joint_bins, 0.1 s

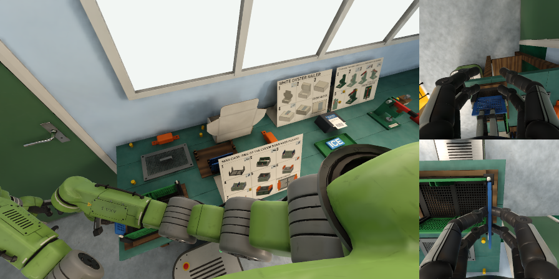R joints -58 34 15 50 137 123 105, 374 272 961, -1 0 -100, 0 100 0, 0, tips 18 -6 146, 18 9 146, -18 9 145, -18 -7 145. L joints 38 -14 70 58 117 151 -111, 406 454 1032, 0 0 -100, 98 -19 0, 34, tips 19 25 147, 18 -25 147, -18 -25 147, -18 25 147. Torso joints 836. Base. Head -20 53. Camera 102 -22 1674, 56 -21 -80, -34 -94 0

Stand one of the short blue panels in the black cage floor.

128 131 121 125 135 116 134 0 128 128 128 128 128 128 128 128 128 128 128 128 128 128 128 128 128 128 128 70 128 128 128 128 128 128 128 128 128 128 128 128 128 128 128 128 128 128
